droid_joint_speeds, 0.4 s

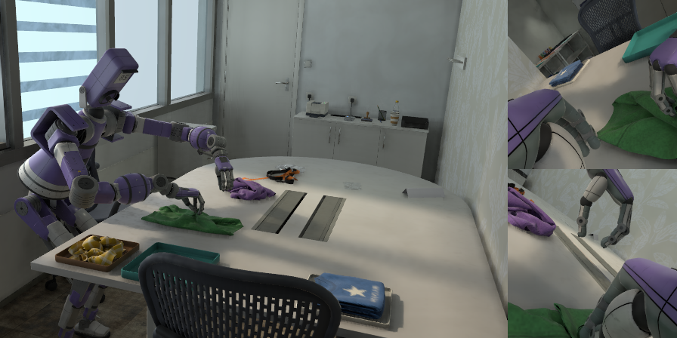R joints 83 37 -68 101 34 -35 28, 587 1 50, 30 27 -92, 68 62 40, 0, tips 8 45 124, 18 42 123, 4 57 128, -13 48 122. L joints 106 44 -75 80 95 -44 -23, 652 133 124, 14 -16 -98, -63 75 -21, 30, tips 15 -24 124, 21 -69 125, 4 -69 125, -12 -70 122. Torso joints 330. Base. Camera 1367 -1882 782, -27 93 -26, 96 29 6

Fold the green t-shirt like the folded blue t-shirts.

[-0.06, -0.01, 0.03, 0.03, -0.09, -0.03, 0.05, 0.99, 0.000, -0.003, 0.003, 0.000, 0.000, 0.000, 0.000, 0.000, 0.000, 0.000, 0.000, 0.000, 0.00, -0.01, 0.00, -0.01, 0.00, 0.00, -0.01, 0.69, 0.000, 0.000, 0.000, 0.000, 0.000, 0.000, 0.000, 0.000, 0.000, 0.000, 0.000, 0.000, 0.000, 0.000, 0.000, 0.000]
